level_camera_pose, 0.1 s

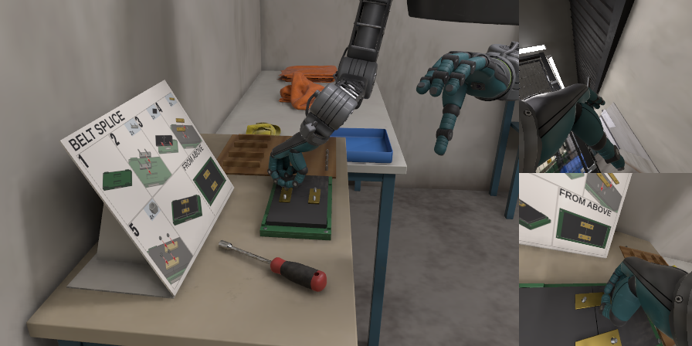R 51 451 964, -2 99 -10, -75 5 66, 0, tips 17 39 107, 19 56 108, 6 43 74, -10 40 66. L 224 179 588, -54 57 -61, 38 82 42, 96, tips 15 12 123, 21 -106 124, 4 -106 125, -13 -107 122. Base. Camera 479, -1 39 92, 100 2 0
R513613491498599490425505566000t500500500i500500500m500500500r500500500 L556545397446557439538582542096t500500500i500500500m500500500r500500500 B500500500

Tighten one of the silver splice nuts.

R513612492498600490420504560003t500495500i499505500m500501500
